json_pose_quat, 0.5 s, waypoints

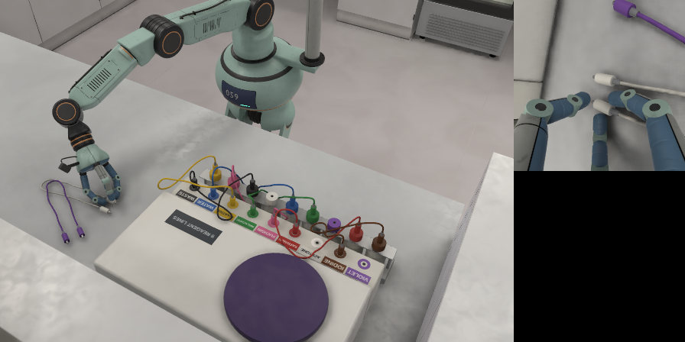R 741 -3 20, 30 68 -67, -26 -61 -75, 25, tips 0 -21 146, 19 10 147, -16 10 146. Base. Camera 1342 799 1027, -62 -35 -70, -50 87 1
{"arm": {"position": [0.741, -0.003, 0.020], "rotation": [0.399, -0.894, 0.185, -0.085], "gripper": 0.025, "thumb": [0.000, -0.021, 0.146], "index": [0.019, 0.010, 0.147], "middle": [-0.016, 0.010, 0.146]}, "base": [0.000, 0.000, 0.000]}

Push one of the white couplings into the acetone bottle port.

{"arm": {"position": [0.740, -0.001, 0.018], "rotation": [0.400, -0.894, 0.185, -0.083], "gripper": 0.017, "thumb": [0.000, -0.020, 0.146], "index": [0.013, 0.007, 0.148], "middle": [-0.012, 0.006, 0.147]}}
